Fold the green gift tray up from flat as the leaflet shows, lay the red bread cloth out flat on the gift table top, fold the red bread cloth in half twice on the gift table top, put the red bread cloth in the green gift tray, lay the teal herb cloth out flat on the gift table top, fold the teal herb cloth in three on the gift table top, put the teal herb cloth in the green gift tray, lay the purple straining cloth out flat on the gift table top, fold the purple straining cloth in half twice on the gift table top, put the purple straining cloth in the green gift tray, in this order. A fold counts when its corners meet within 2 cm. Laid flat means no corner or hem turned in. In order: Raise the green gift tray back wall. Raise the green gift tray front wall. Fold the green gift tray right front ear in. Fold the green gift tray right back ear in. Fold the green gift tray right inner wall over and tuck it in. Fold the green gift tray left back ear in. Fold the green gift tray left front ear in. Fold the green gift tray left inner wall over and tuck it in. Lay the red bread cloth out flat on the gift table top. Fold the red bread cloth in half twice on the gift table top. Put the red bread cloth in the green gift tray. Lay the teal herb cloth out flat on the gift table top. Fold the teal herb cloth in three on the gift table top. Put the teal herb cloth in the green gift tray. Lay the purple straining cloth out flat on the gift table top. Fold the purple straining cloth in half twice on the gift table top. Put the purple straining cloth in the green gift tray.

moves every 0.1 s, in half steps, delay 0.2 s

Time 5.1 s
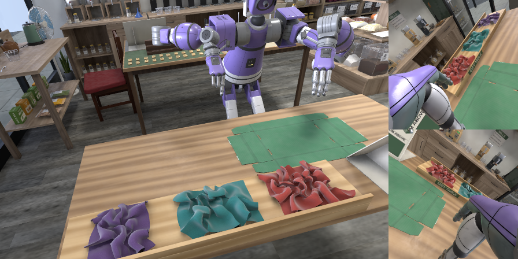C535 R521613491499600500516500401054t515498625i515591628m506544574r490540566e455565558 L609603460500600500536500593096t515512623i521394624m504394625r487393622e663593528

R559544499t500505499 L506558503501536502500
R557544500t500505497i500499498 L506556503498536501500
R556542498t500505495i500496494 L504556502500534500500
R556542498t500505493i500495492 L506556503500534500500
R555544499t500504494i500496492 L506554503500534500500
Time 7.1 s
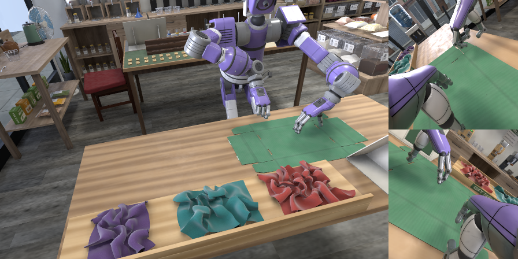C535 R570651490500600500516500401023t516521606i517573607m506544574r490540566e499568508 L613651463500600500599500517096t515512623i521394624m504394625r487393622e660611533

R467460503 L498532501
R467460503 L500514500
R467460503 L500508500
R474468503 L500506500
R487486501
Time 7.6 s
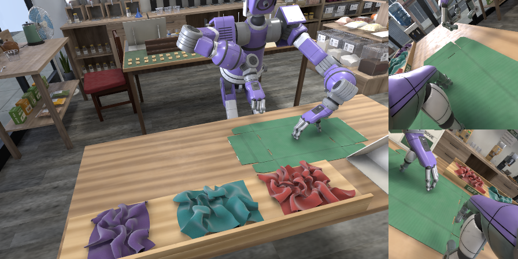C535 R563643490500600500516500401025t516520606i517575608m506544575r490540567e490563514 L613659463500600500599500517096t515512623i521394624m504394625r487393622e658614533

hold
hold
hold
hold
R494498497
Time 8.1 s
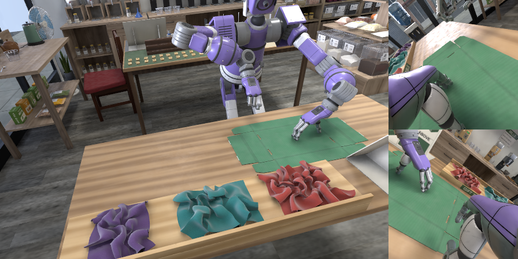C535 R560639491500600500516500401025t516520606i517575608m506544575r490540567e486560517 L613660463500600500599500517096t515512623i521394624m504394625r487393622e658614534

R482496492498502504500
R466492485494502506500
R454488480493502508500e474488524
R443486477493504508500e469482531
R432484474493504511500e465482539
R422482476492506514500e457486545
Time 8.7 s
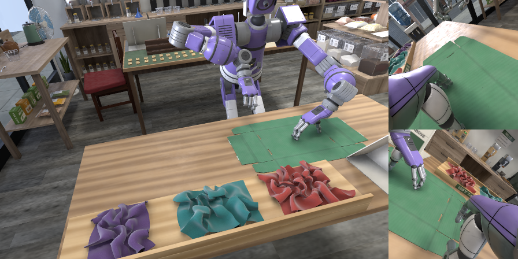C535 R553637488496600497515497401025t516520606i517575608m506544575r490540567e481559521 L613660463500600500599500517096t515512623i521394624m504394625r487393622e658614534

R415480480492506514500e453490555
R410480484493506511500e450494561
R410484492494506510500e448504566
R415488496493506508500e451514567 L500500500
R420496502497504506500e452528569
